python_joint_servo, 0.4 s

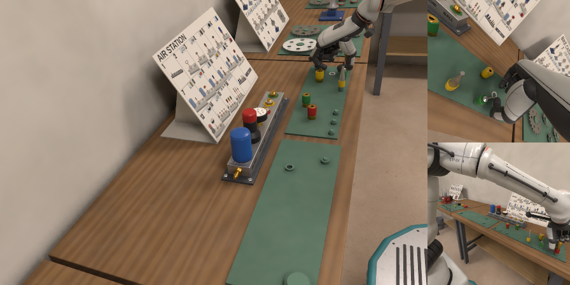R joints 50 11 101 20 45 -80, 516 -417 13, -1 -17 -99, 100 -8 0, 17, tips 24 39 155, 24 94 157, 9 62 106, -14 57 94, -31 56 84. Torso joints 249. Base. Camera 396 801 598, 38 -72 -58, -92 -37 -13
arm.servo_j([0.868, 0.196, 1.761, 0.351, 0.789, -1.401])
arm.gripper.move(0.017)
arm.move_thumb(0.024, 0.039, 0.155)
arm.move_index(0.024, 0.094, 0.157)
arm.move_middle(0.009, 0.062, 0.106)
arm.move_ring(-0.014, 0.057, 0.094)
arm.move_little(-0.031, 0.056, 0.084)
torso.move(0.249)
base.move(0.000, 0.000, 0.000)

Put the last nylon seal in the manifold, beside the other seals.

arm.servo_j([0.870, 0.203, 1.790, 0.392, 0.750, -1.427])
arm.move_thumb(0.024, 0.040, 0.155)
arm.move_little(-0.030, 0.055, 0.084)
